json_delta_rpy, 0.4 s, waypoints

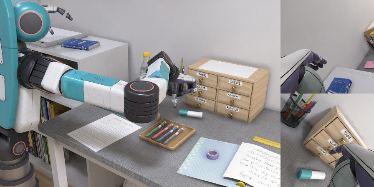R 540 -444 90, 11 -19 -98, 97 -19 14, 68, tips 15 -12 121, 23 113 115, 5 29 83, -9 31 78, -19 32 71. L 498 243 312, 44 -25 -86, -75 43 -50, 93, tips 15 10 122, 21 -103 119, 4 -105 123, -13 -106 119, -28 -102 98. Camera -519 -1036 646, 72 56 -41, 61 -79 -1

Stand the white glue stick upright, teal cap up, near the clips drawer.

{"right": {"position": {"x": -0.5, "y": 4.9, "z": -4.7}, "rotation": {"roll": -7.6, "pitch": 4.5, "yaw": 14.5}, "thumb": {"thumb_x": -0.1, "thumb_y": -0.8, "thumb_z": -0.4}, "index": {"index_x": -0.1, "index_y": 0.4, "index_z": -0.2}, "middle": {"middle_x": 0.0, "middle_y": -0.1, "middle_z": -0.1}, "ring": {"ring_x": 0.0, "ring_y": -0.2, "ring_z": -0.5}, "little": {"little_x": 0.3, "little_y": 0.1, "little_z": -0.2}}, "left": {"position": {"x": -0.7, "y": 0.1, "z": 0.4}}}
